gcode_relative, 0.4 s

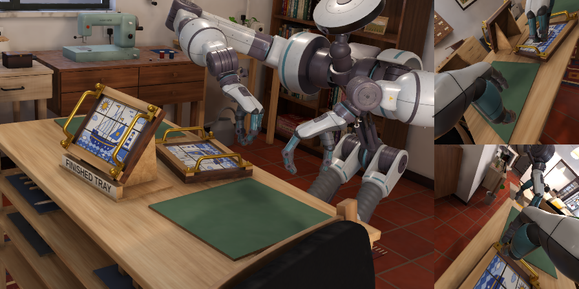R 633 -8 118, 6 4 -100, 9 99 5, 7, tips 21 39 154, 29 66 154, 5 67 155. L 678 257 121, 0 0 -100, -71 70 0, 66, tips 21 -15 153, 30 -101 155, 5 -101 154. Base. Camera 1997 1104 693, -70 -63 -32, -69 72 8

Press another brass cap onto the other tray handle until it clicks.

T1 G91 G1 X-0.5 Y19.2 Z-13.7 A0.0 B0.0 C0.0 S0.5
T1 M100 (thumb) -0.3 -3.9 1.0
T1 M100 (index) 0.4 2.3 1.1
T1 M100 (middle) 0.1 1.8 0.9
